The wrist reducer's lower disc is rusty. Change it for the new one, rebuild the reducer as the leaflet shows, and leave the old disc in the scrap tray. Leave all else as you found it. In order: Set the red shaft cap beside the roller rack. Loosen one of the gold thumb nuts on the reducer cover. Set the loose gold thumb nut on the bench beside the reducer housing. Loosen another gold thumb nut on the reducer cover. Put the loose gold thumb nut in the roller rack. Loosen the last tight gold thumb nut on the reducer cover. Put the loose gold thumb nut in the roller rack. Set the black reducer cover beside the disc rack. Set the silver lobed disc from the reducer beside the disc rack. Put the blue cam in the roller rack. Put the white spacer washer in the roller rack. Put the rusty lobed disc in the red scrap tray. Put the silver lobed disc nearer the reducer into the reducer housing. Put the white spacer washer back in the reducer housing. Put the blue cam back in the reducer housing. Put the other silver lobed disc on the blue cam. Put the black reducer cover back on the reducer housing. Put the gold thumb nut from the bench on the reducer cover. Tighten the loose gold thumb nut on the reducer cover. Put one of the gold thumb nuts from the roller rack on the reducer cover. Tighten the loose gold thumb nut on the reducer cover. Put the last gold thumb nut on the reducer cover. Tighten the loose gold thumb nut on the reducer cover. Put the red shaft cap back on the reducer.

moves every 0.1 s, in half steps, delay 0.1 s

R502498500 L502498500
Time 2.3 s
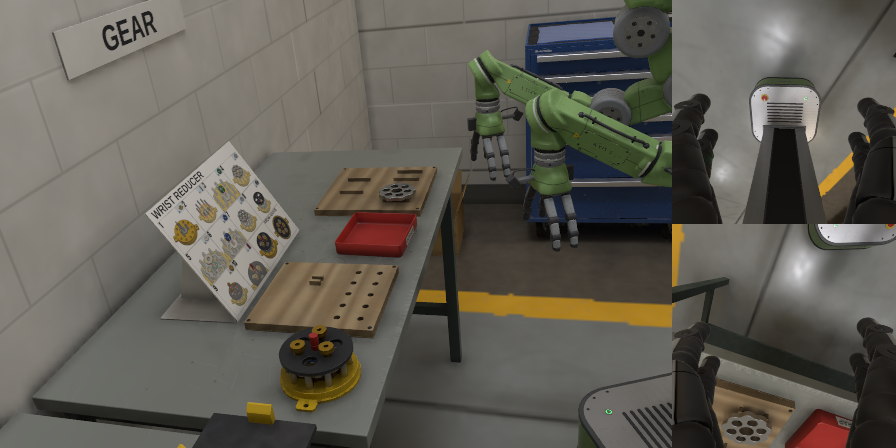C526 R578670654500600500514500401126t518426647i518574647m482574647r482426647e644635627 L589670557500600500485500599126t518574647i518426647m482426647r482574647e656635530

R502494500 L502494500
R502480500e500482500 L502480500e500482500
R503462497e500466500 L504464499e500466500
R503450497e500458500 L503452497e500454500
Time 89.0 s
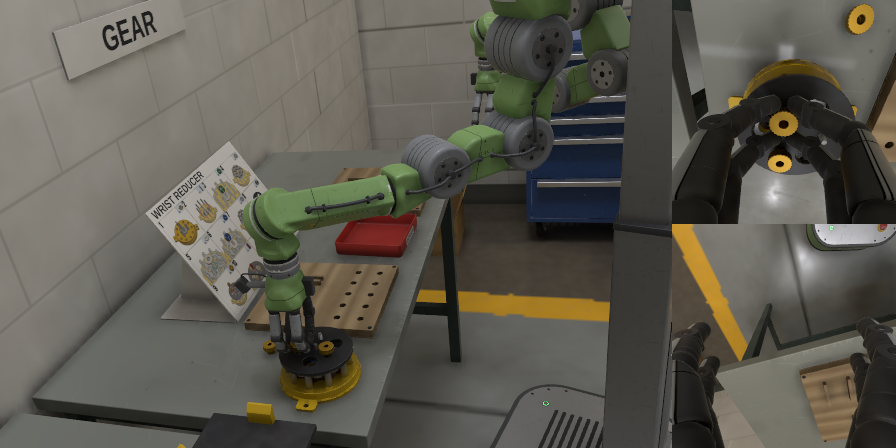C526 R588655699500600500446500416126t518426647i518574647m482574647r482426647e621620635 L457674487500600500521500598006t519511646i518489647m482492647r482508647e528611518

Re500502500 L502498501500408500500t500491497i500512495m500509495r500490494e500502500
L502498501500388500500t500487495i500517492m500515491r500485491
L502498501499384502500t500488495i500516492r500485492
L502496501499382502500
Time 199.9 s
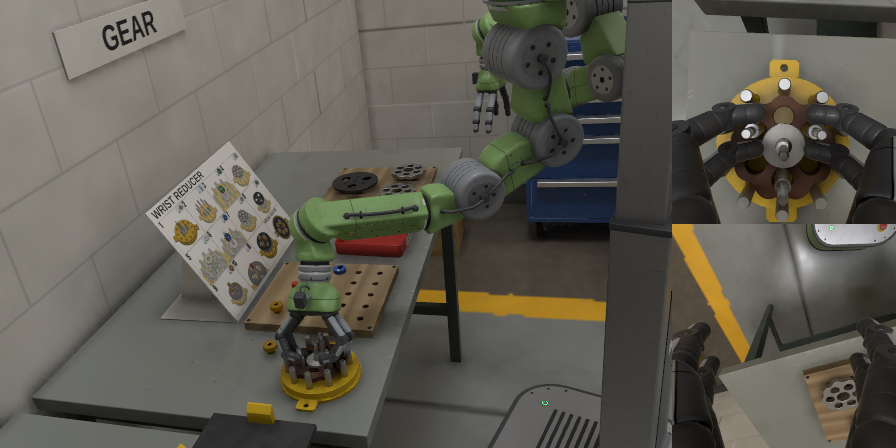C526 R590655700500600500444500417126t518426647i518574647m482574647r482426647e621620635 L463685484487588455404500527028t519523630i518479629m482475630r482526630e546631533

Lt500498499i500503499m500508497r500492497
Lt500497499i500503499m500509497r500491497
Li500503499
Lt500498499i500503499m500510496r500490496
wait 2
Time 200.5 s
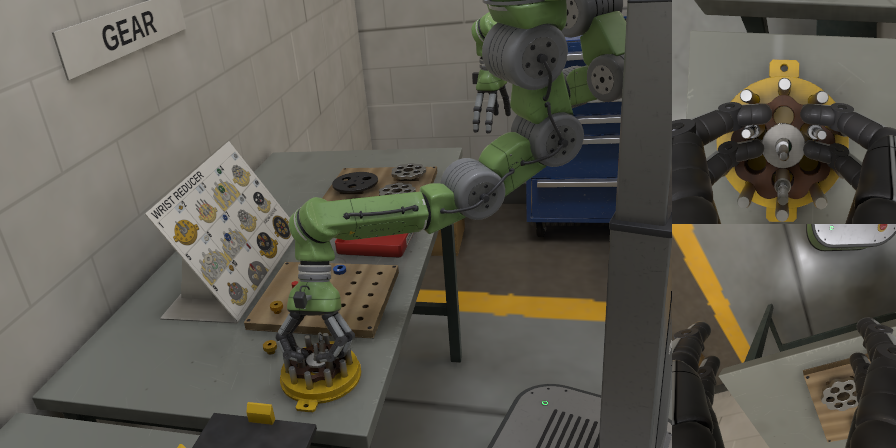C526 R590655700500600500444500417126t518426647i518574647m482574647r482426647e621620635 L463685484487588455404500527020t519520628i518483627m482475630r482526630e546631533

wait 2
L502476501
L502454501
L502446501
L501450502
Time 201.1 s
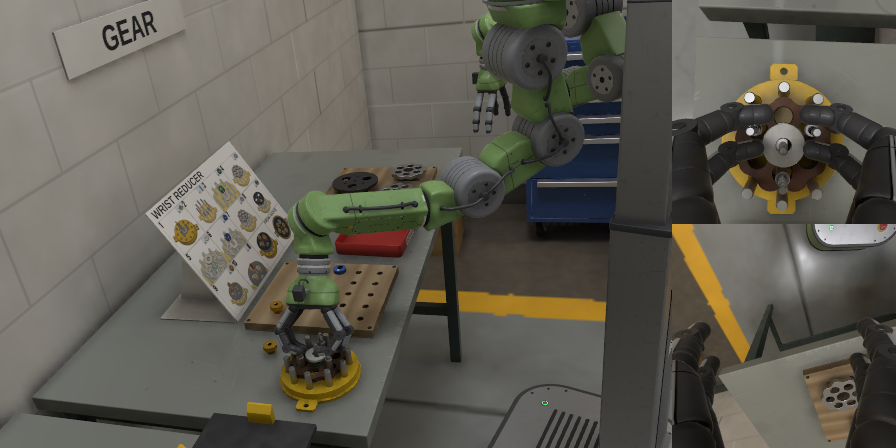C526 R590655700500600500444500417126t518426647i518574647m482574647r482426647e621620635 L464679484487588455404500527019t519519628i518484627m482475630r482525630e546628533

L501458513
L502468530
L502478552
L501486573
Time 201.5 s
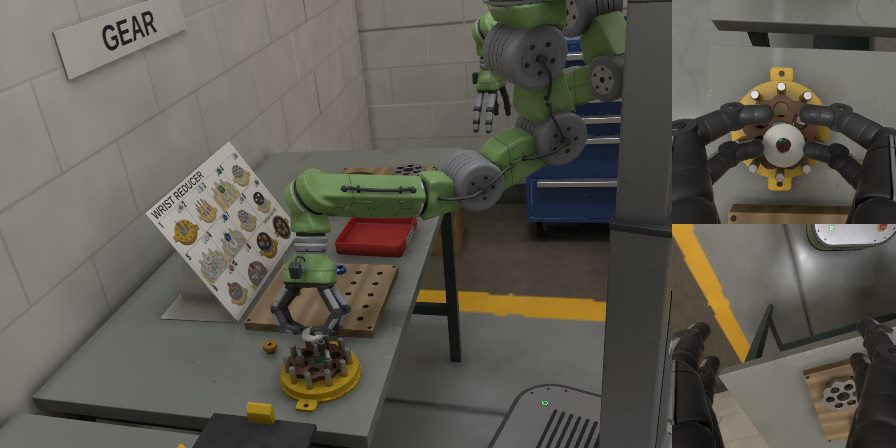C526 R590655700500600500444500417126t518426647i518574647m482574647r482426647e621620635 L464671489487588455404499527019t519519628i518484627m482475630r482526630e547626535

L501492589e508492525
L502498600e505492526
L503502604e503496526
L502508602e500500525
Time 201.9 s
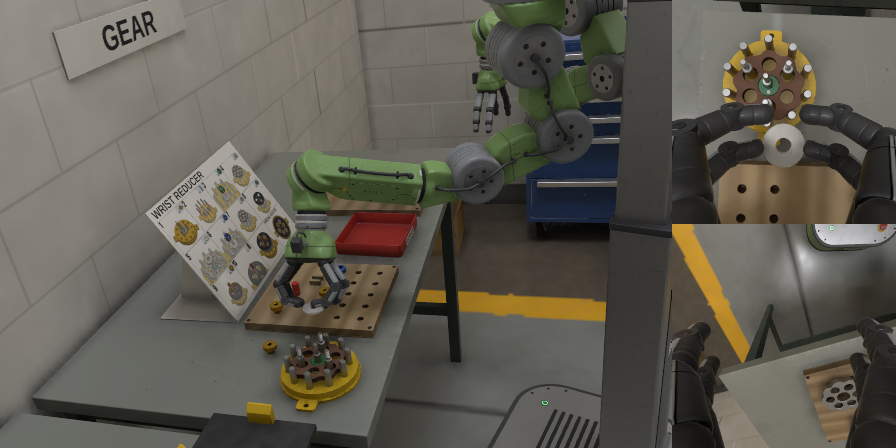C526 R590655700500600500444500417126t518426647i518574647m482574647r482426647e621620635 L463669507487588455404499527019t519519628i518484627m482475630r482526630e548625539

L502524592e496504524
L501544579
L502570546
L501584513
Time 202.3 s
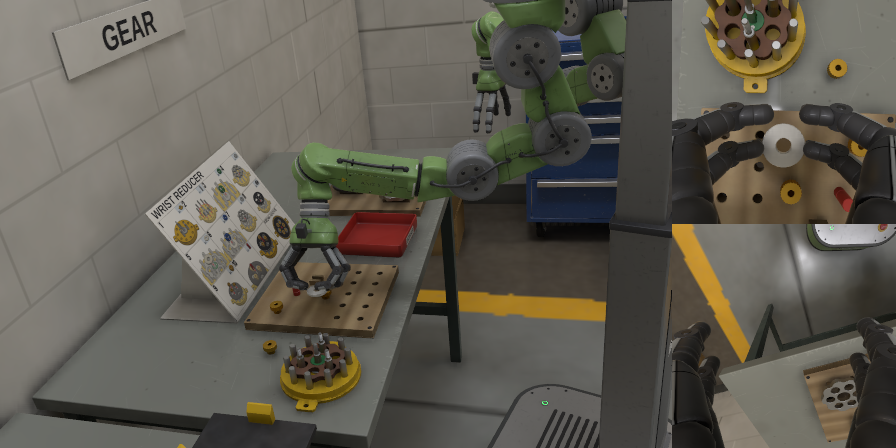C526 R590655700500600500444500417126t518426647i518574647m482574647r482426647e621620635 L464675528487588454404500527019t519519628i518484627m482475630r482526630e548626544

L501568498
L501538496
L503516497
hold
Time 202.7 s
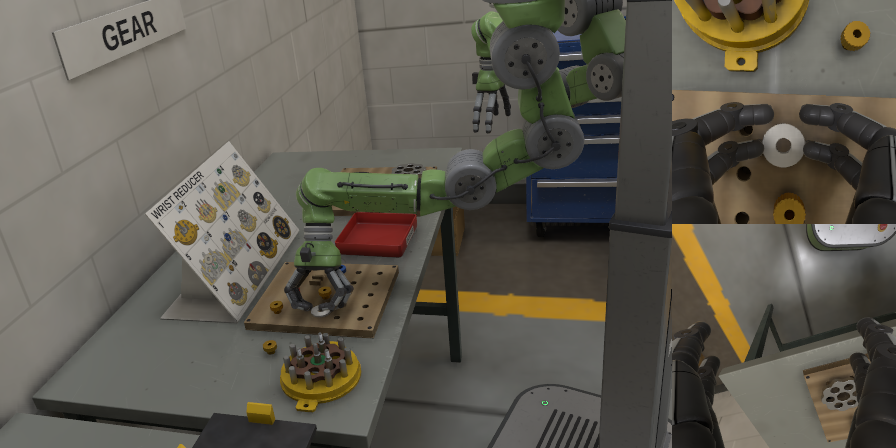C526 R590655700500600500444500417126t518426647i518574647m482574647r482426647e621620635 L463689529487588455404500527019t519519628i518484627m482475630r482525630e548631544

hold
hold
hold
hold
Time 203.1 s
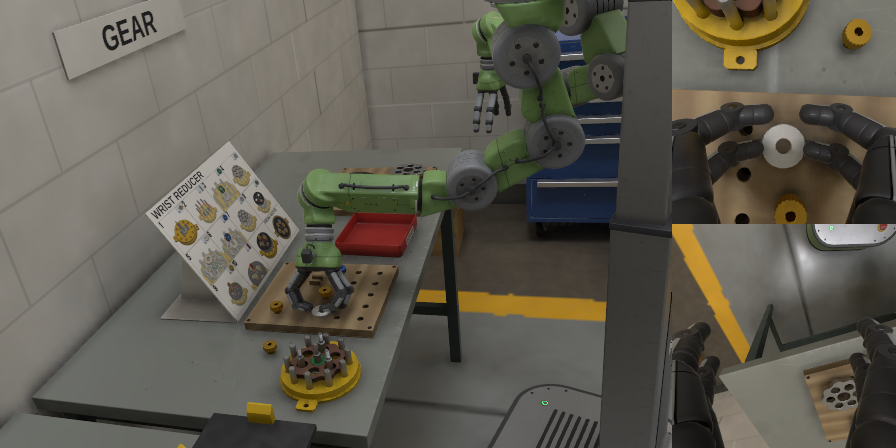C526 R590655700500600500444500417126t518426647i518574647m482574647r482426647e621620635 L464689529487588455404499527019t519519628i518484627m482475630r482525630e548631544

hold
L501500498
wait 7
Lt500501500i500499500
Lt500504501i500496501m500506498r500495498
Lt500509502i500489503m500499500r500501500
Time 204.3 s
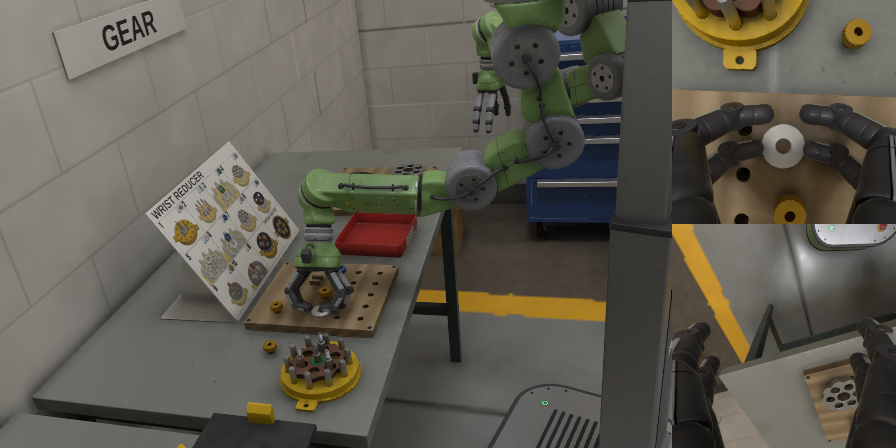C526 R590655700500600500444500417126t518426647i518574647m482574647r482426647e621620635 L463689529487588455404500527019t519519628i518484627m482475630r482525630e548631544

Lt500511503i500486504m500494501r500506501
Li500488503m500493501r500507501
L500498500i500493501
Lr500503500
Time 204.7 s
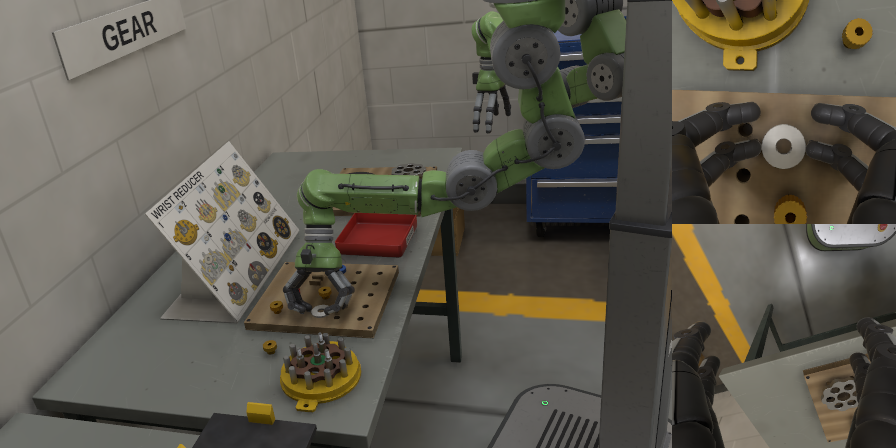C526 R590655700500600500444500417126t518426647i518574647m482574647r482426647e621620635 L463689529487588455404500527044t519531631i518470631m482470630r482531630e548631544

Lr500501500
L502498499
Lm500501500r500499500
hold
L502496499t500503503i500496505m500496505r500503505
L502482499t500506508i500490512m500490512r500509512
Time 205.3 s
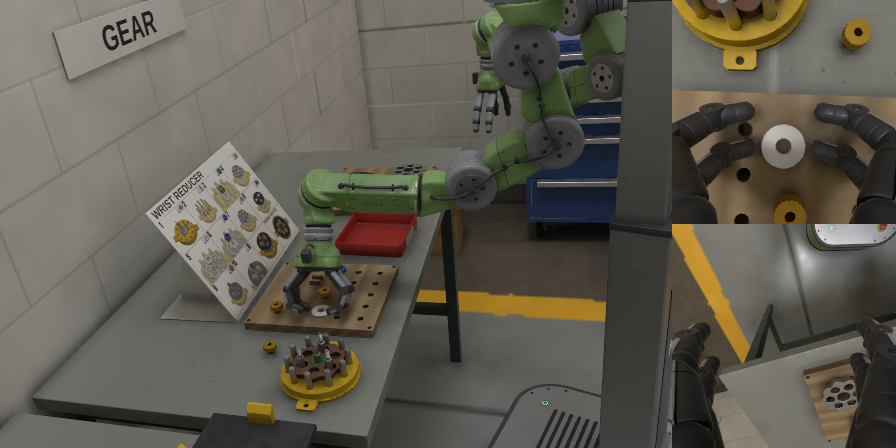C526 R590655700500600500444500417126t518426647i518574647m482574647r482426647e621620635 L463689529487588455404500527047t519531631i518469631m482469631r482532630e548631544

L502462499498500499500t500515515i500490514m500490514r500510514
L502436499t500517512i500483511m500484511r500517511
L502420492502492499500t500518507i500483505m500483505r500518505
L501432465513462499500t500516502i500483502m500483502r500517502
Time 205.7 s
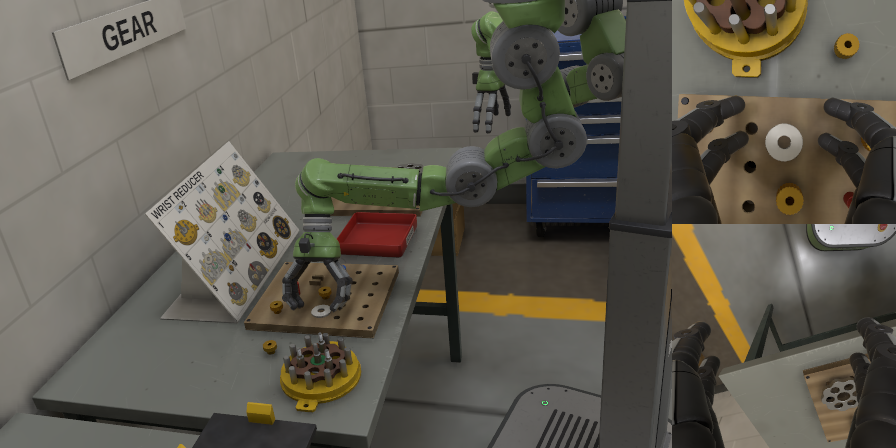C526 R590655700500600500444500417126t518426647i518574647m482574647r482426647e621620635 L464681529487588454404500527074t519545645i518456645m482456645r482544645e548629544

L500454438521432497500
L500474423527416499500
L501490419528410505500
L503496418524410511500
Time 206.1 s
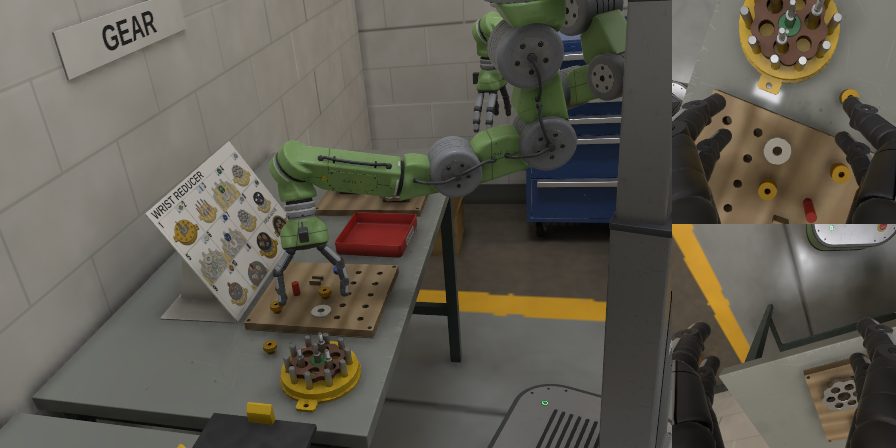C526 R590655700500600500444500417126t518426647i518574647m482574647r482426647e621620635 L464670516507595469403499475106t519561647i518439647m482439647r482561647e535621537

L505496419523412514500
L507496419522412518500
L508500423517414521500
L507510436511426520500
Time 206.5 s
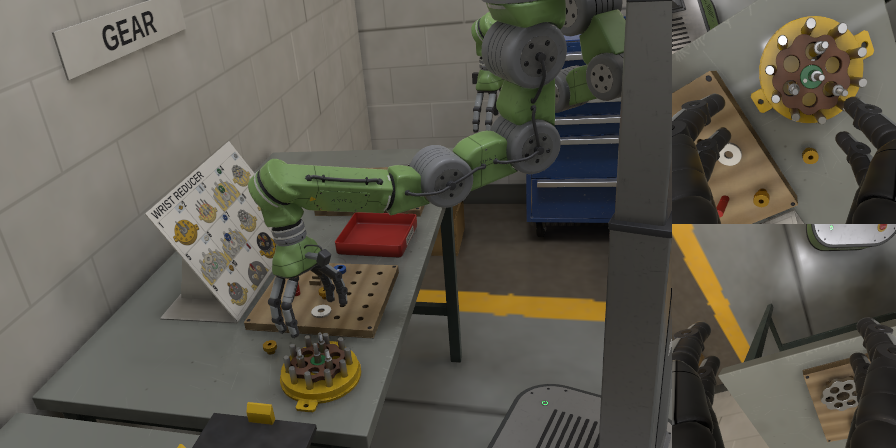C526 R590655699500600500444500417126t518426647i518574647m482574647r482426647e621620635 L465670499509599493442500419106t519561647i518439647m482439647r482561647e532622525

L507516450508444517500
L505510472503468511500
hold
hold
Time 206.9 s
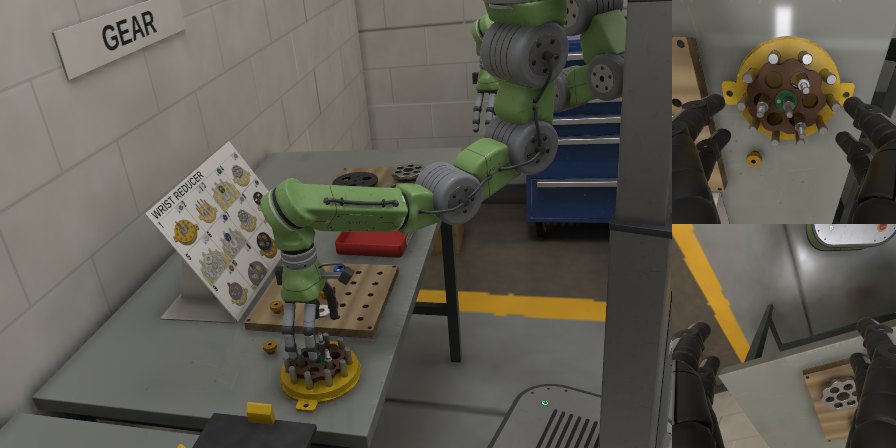C526 R590655699500600500444500417126t518426647i518574647m482574647r482426647e621620635 L465673490500600500474500404106t519561647i518439647m482439647r482561647e534627522

hold
L502498501
hold
L502512501
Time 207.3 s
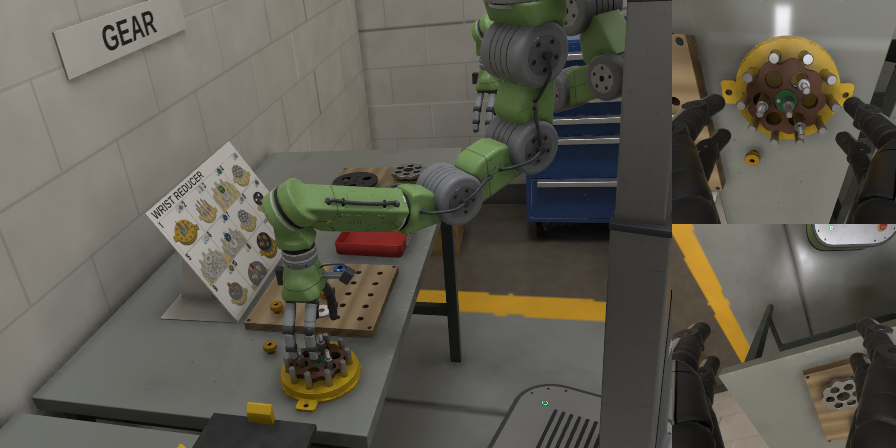C526 R590655700500600500444500417126t518426647i518574647m482574647r482426647e621620635 L465673490500600500473500404106t519561647i518439647m482439647r482561647e534627522

L502532501
L502546501
L502552501
L502546501
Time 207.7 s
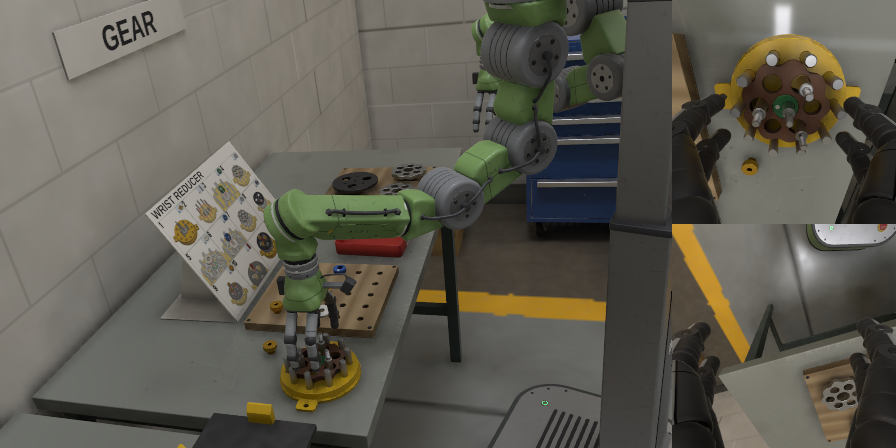C526 R590655700500600500444500417126t518426647i518574647m482574647r482426647e621620635 L465681490500600500473500404106t519561647i518439647m482439647r482561647e534631522

L502530499
L504514499
hold
hold
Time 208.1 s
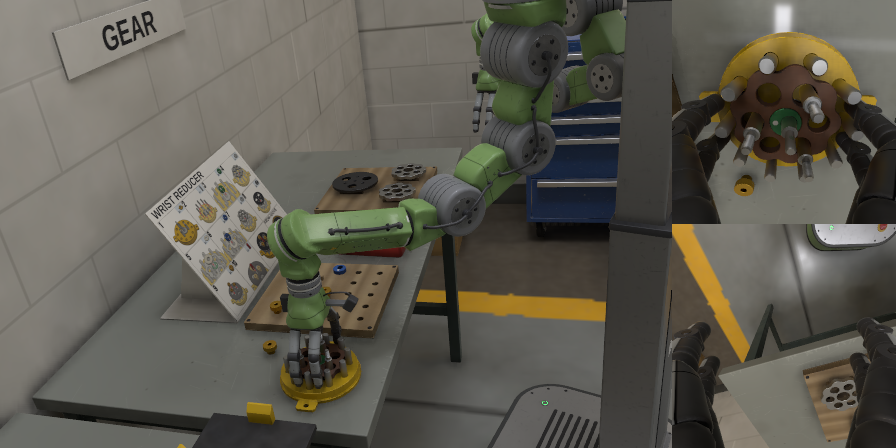C526 R590655699500600500444500417126t518426647i518574647m482574647r482426647e621620635 L465687490500600500473500404106t519561647i518439647m482439647r482561647e535633522

L502498501
Lt500498500r500499500
Lt500493500i500506500m500505500r500494500
Lt500487500i500511500m500511500r500488500
Li500512500r500488500
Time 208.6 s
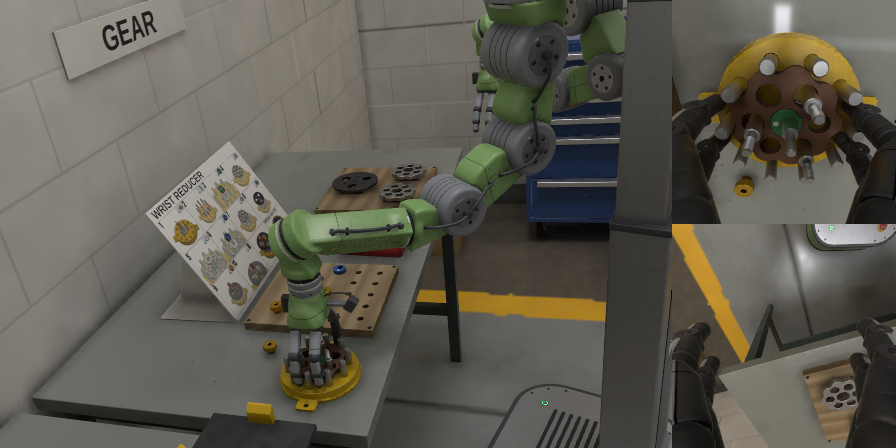C526 R590655700500600500444500417126t518426647i518574647m482574647r482426647e621620635 L465687490500600500473500404100t519557647i518442647m482441647r482558647e535633522

Li500512500m500511500r500488500
Lt500504500i500504500m500503500r500497500
Lt500498501i500512501m500512501r500488501
Lt500491501i500520500m500520500r500480500
Lt500489500i500522499m500522499r500477499
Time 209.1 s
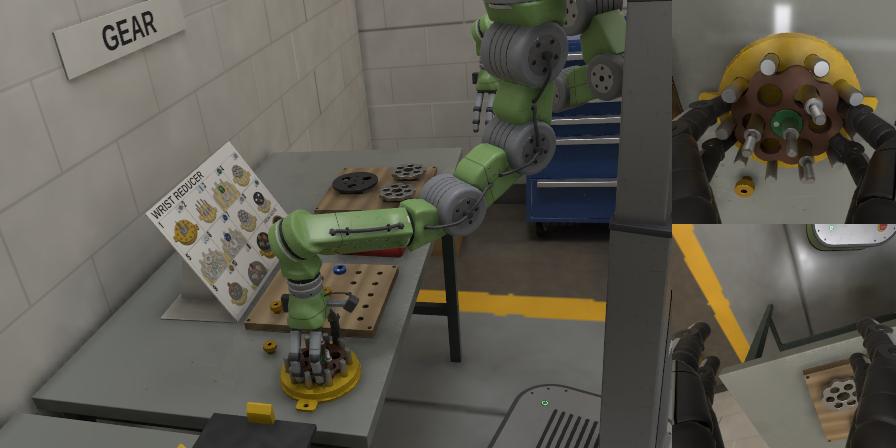C526 R590655700500600500444500417126t518426647i518574647m482574647r482426647e621620635 L465687490500600500473500404089t519553647i518448647m482448647r482552647e535633523

Li500521499
Lm500520499r500477499
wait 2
L502468499
L502442499
L501432498502500501500
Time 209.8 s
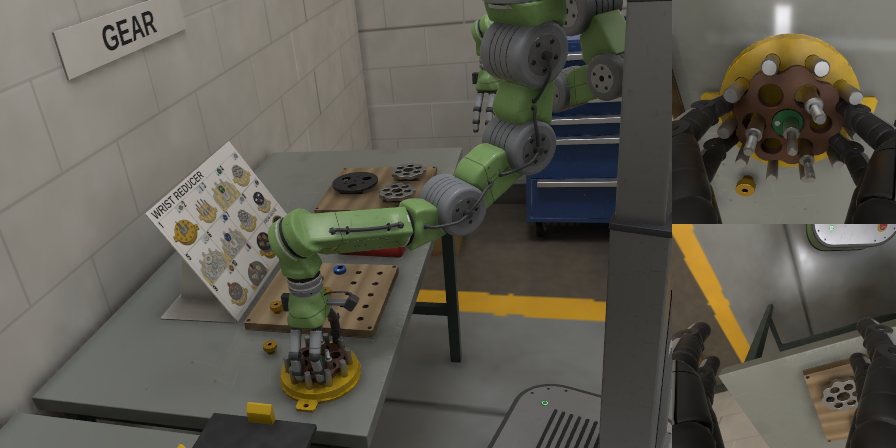C526 R589655700500600500444500417126t518426647i518574647m482574647r482426647e621620635 L465685490500600500473500404087t519552647i518449647m482449647r482552647e535632523

L503436503
L507446514
L511462530
L515474552500502500500
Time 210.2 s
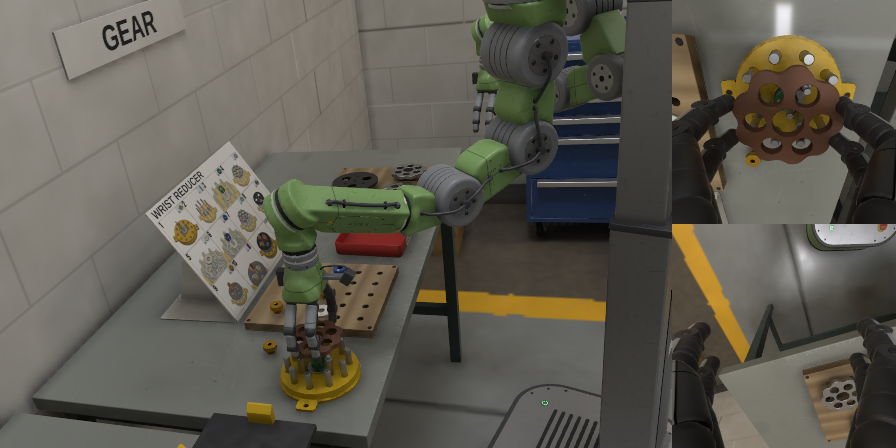C526 R590655699500600500444500417126t518426647i518574647m482574647r482426647e621620635 L466671492500600500473500404087t519552647i518449647m482449647r482552647e535627523

L520482572
L524488587
L528494597501502498500
L531498601e537504539
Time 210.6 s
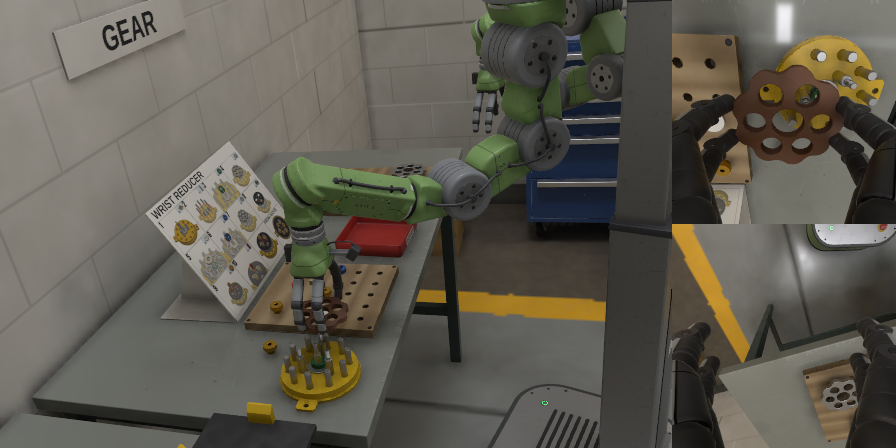C526 R589655699500600500444500417126t518426647i518574647m482574647r482426647e621620635 L469669506499600500472500404087t519552647i518449647m482449647r482552647e540628529

L529498601
L517496600502502501500
L504498601
L499498603
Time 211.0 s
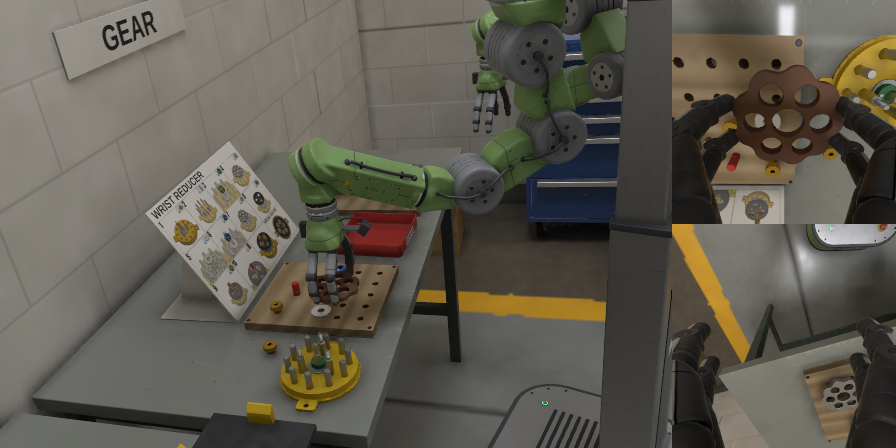C526 R590655700500600500444500417126t518426647i518574647m482574647r482426647e621620635 L474669530500600500471500404087t519552647i518449647m482449647r482552647e548630538

L501498604501502498500
L508498608
L516496610502502501500
L524496610
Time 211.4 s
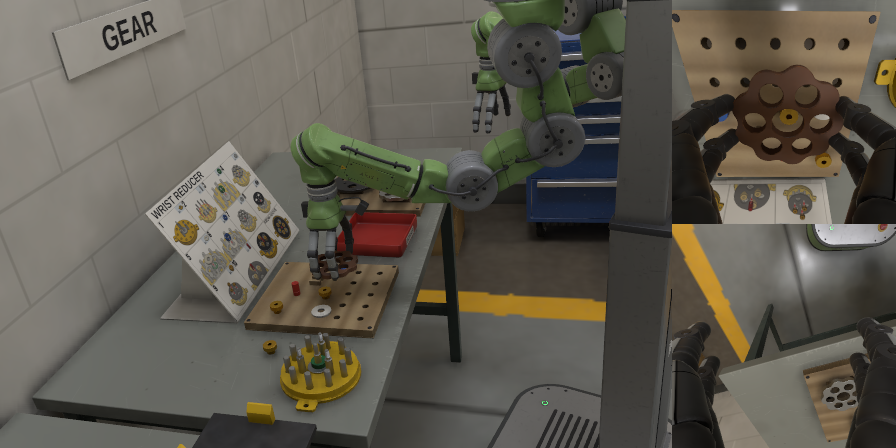C526 R589655700500600500444500417126t518426647i518574647m482574647r482426647e621620635 L475669551501600499470499405087t519552647i518449647m482449647r482552647e547631543

L531496608502502501500
L538496605
L543498603502502501500
L548498598
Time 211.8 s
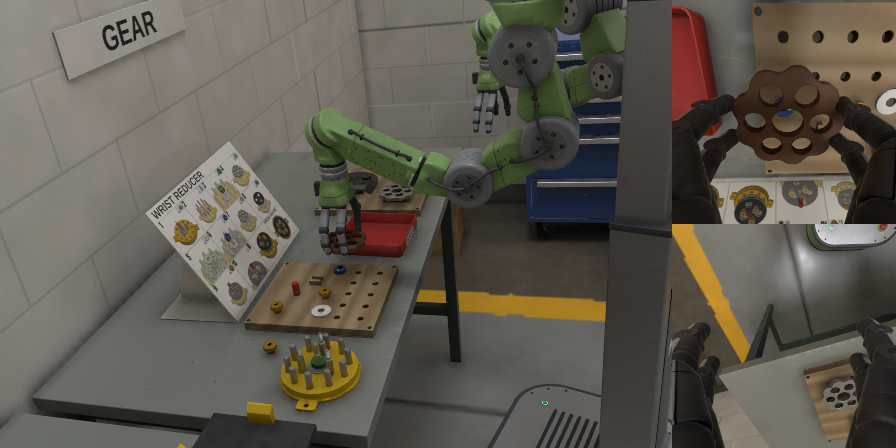C526 R590655700500600500444500417126t518426647i518574647m482574647r482426647e621620635 L482669578500600499469499405087t519552647i518449647m482449647r482552647e549633551

L552496593502502499500
L556496585
L556496584502502501500
L545502587
